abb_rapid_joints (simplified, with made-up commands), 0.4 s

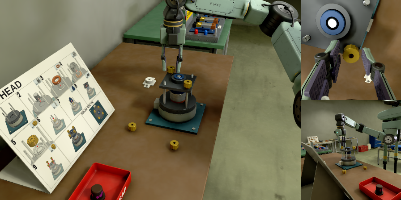R joints 74 110 -76 95 -69 101 100, 683 -185 184, 0 0 -100, 96 28 0, 36. Torso joints 617. Base. Camera 451 714 643, 28 -79 -55, -95 -32 -1
MoveAbsJ [73.5,109.8,-75.8,95.3,-68.5,101.2,100.3], v10, fine, tool0;
g_MoveTo 36.1;
Set_torso [617.0];
Set_base [0.0,0.0,0.0];

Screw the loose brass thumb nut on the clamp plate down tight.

MoveAbsJ [72.7,107.1,-73.6,95.1,-70.7,103.8,50.4], v30, fine, tool0;
Set_base [-0.1,0.0,0.0];
